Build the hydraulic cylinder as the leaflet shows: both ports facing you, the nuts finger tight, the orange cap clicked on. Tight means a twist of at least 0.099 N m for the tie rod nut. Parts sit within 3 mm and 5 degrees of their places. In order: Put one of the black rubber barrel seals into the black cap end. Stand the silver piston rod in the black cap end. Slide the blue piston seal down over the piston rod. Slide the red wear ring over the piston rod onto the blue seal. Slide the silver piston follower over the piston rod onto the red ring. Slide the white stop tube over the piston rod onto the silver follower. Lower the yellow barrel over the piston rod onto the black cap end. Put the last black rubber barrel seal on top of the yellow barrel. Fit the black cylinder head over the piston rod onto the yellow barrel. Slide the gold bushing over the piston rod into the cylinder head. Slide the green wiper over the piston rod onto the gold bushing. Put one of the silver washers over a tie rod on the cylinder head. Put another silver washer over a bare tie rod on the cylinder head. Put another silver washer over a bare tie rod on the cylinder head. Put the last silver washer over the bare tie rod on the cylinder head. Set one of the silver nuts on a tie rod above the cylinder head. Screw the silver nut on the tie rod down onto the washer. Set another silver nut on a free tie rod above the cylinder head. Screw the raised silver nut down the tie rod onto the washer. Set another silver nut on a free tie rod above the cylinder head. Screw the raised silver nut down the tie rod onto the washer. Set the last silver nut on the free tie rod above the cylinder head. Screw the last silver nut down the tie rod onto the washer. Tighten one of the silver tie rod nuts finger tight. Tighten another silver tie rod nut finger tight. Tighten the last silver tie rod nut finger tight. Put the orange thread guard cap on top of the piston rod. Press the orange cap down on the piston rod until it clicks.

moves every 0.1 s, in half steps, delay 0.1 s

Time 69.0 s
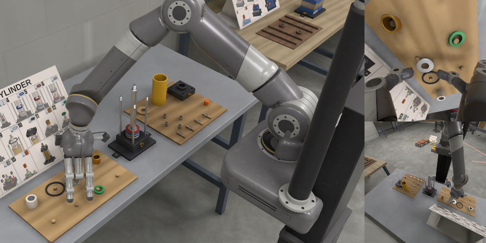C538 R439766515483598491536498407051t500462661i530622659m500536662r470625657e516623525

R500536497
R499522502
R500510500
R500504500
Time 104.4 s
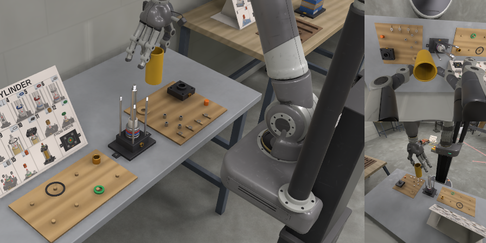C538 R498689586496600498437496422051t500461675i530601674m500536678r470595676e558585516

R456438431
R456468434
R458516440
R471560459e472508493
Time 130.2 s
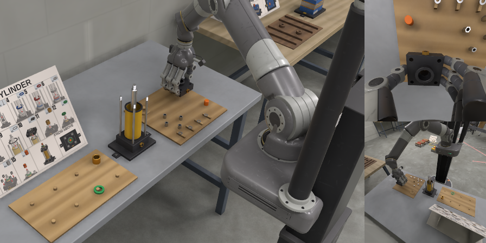C538 R524756641498600499438498422077t500447676i530548678m500548678r470548678e549631566

R463418431
R463424431
R461426430
R463424429
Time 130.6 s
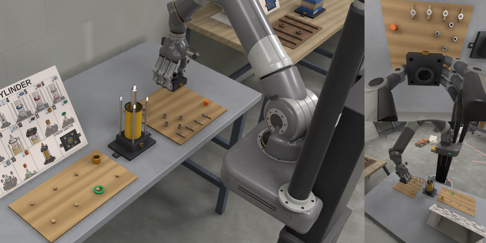C538 R516740626498600500438499422077t500447676i530548678m500548678r470548678e547615553

R464422430
R464420430e498452439
R463422431
R461424430
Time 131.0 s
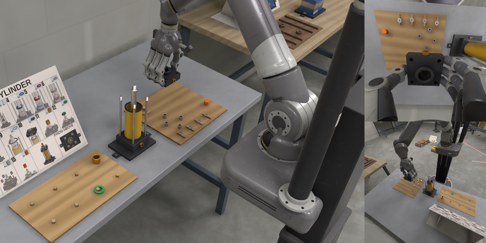C538 R508725610498600500438498422077t500447676i530548678m500548678r470548678e547602539

R463422429
R463422429
R463424429
R463424429
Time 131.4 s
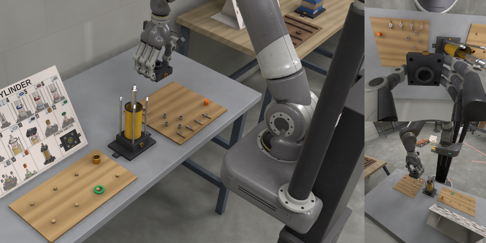C538 R499710594498600500438498422077t500447676i530548678m500548678r470548678e550593526

R463424429
R463426429
R459432426
R461448425
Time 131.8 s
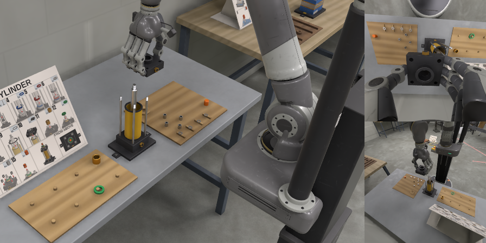C538 R491695579498600500438498422077t500447676i530548678m500548678r470548678e554587515

R463496434
R472548452
R486578476e463516504
R496582492
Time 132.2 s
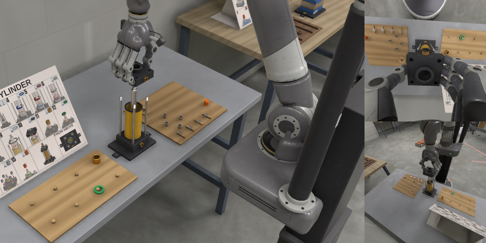C538 R484700566498600499438498422077t500447676i530548678m500548678r470548678e554586510

R503564500
R504538501
R502516501
R500500500
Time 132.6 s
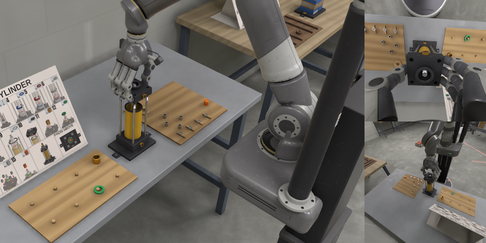C538 R484714565498600499438498422077t500447676i530548678m500548678r470548678e547589513

hold
R503492500
hold
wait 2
R503494500
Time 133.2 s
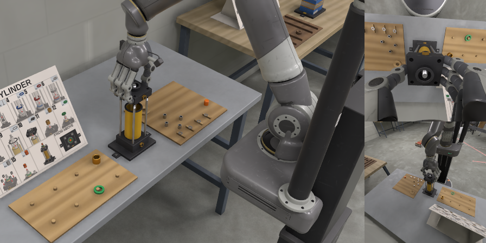C538 R484715565498600499438498422077t500447676i530548678m500548678r470548678e547590513

R504498498500502503500
R504502498
R503502500
R501506498
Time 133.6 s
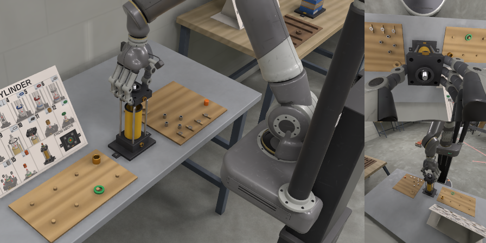C538 R484716565497600499437497422077t500447676i530548678m500548678r470548678e547590513

R501512498
R501518498
R501520498
R501514498
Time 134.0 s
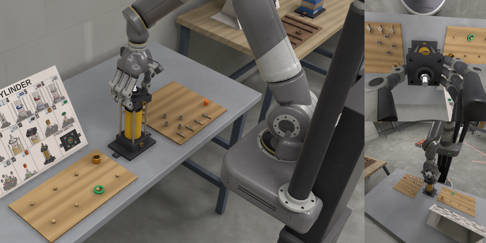C538 R484722565497600499437497422077t500447676i530548678m500548678r470548678e545591514

R501506498
R501500498
R503500500
R503502500
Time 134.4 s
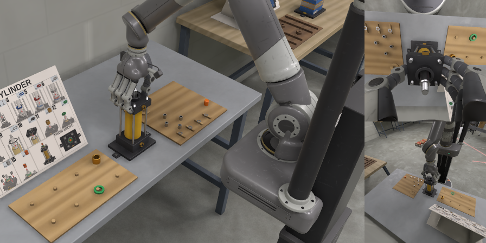C538 R484725565497600499437497422077t500447676i530548678m500548678r470548678e543593516

R501500498
R501496498
hold
hold
R503492500
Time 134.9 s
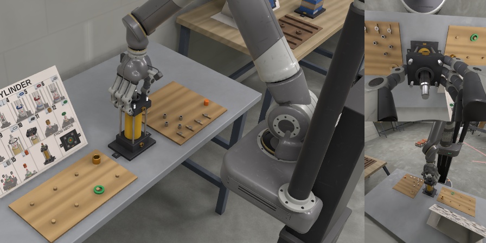C538 R484727565497600499437497422077t500447676i530548678m500548678r470548678e542593516

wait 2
R501500498t500527495i500485498m500485498r500485498
Rt500509500i500495500m500495500r500495500
Rt500499500i500501500m500501500r500501500
Rt500498500i500502500m500502500r500502500
Rt500497500i500503500m500503500r500503500
Rt500497500i500504500m500504500r500504500
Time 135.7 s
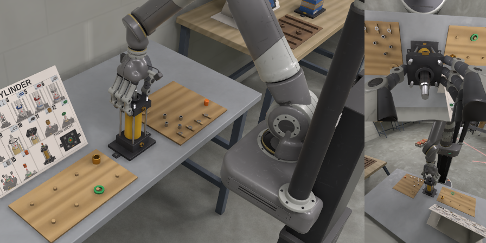C538 R484727565497600499437498422082t500445676i530550678m500550678r470550678e542593516

Rt500490500i500510500m500510500r500510500
Rt500493500
Rt500496500
hold
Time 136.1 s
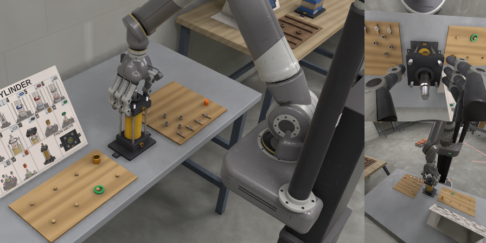C538 R484727565497600499437497422099t500437676i530560678m500560678r470560678e542593516

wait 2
Rt500498500i500504500m500502500r500504500
Rt500491502i500515500m500509501r500515500
Rt500480503i500541494m500520502r500541494
Rt500477501i500550486m500525500r500550486
Rt500482499i500539484m500520499r500539484
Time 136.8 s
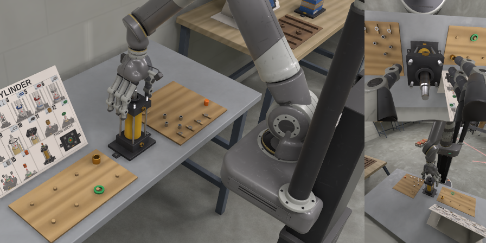C538 R484727565497600499437497422128t500424678i530590676m500576680r470590676e542593516

Rt500489498i500520488r500520488
Rt500493498i500513490r500513490
hold
Rt500497499
